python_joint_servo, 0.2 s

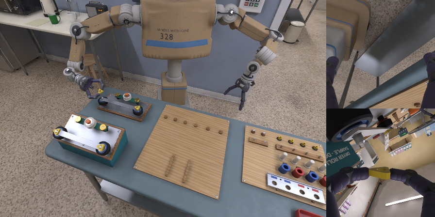R joints -16 78 -43 72 43 70 17, 294 -441 1004, 52 84 -17, -67 52 53, 23, tips 0 -22 130, 0 17 130. L joints 31 66 -42 117 -78 -15 -33, 292 340 916, 9 -24 -97, 94 34 0, 126, tips 0 75 146, 0 -74 147. Torso joints 608. Base. Camera 1078 -120 1653, -70 3 -71, 4 100 0
right.servo_j([-0.282, 1.354, -0.754, 1.254, 0.748, 1.220, 0.298])
right.gripper.move(0.023)
right.move_thumb(0.000, -0.022, 0.130)
right.move_index(0.000, 0.017, 0.130)
left.servo_j([0.532, 1.144, -0.729, 2.035, -1.367, -0.264, -0.577])
left.gripper.move(0.126)
left.move_thumb(0.000, 0.075, 0.146)
left.move_index(0.000, -0.074, 0.147)
torso.move(0.608)
base.move(0.000, 0.000, 0.000)

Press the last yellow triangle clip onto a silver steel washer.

right.servo_j([-0.341, 1.340, -0.683, 1.261, 0.758, 1.221, 0.457])
right.gripper.move(0.008)
right.move_thumb(0.000, -0.019, 0.129)
right.move_index(0.000, 0.013, 0.128)
